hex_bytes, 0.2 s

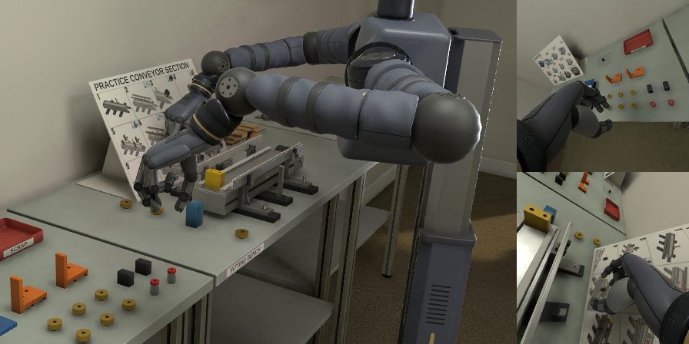R -142 583 1791, 1 100 0, -71 0 -70, 29, tips 15 16 125, 15 77 126, 6 43 74, -10 40 66, -22 39 59. L -113 462 1127, 0 100 0, 100 0 -3, 21, tips 15 -28 125, 24 -65 125, 6 -64 125, -10 -40 66, -21 -39 60. Base. Camera 684, 2 33 94, 100 -7 0

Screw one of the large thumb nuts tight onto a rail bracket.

828A6875B8028038A8BDE80080F8018077C77FA8008007EC800800800800800800800800800800800800C80800800800800800800800800800800800800800800800800800800
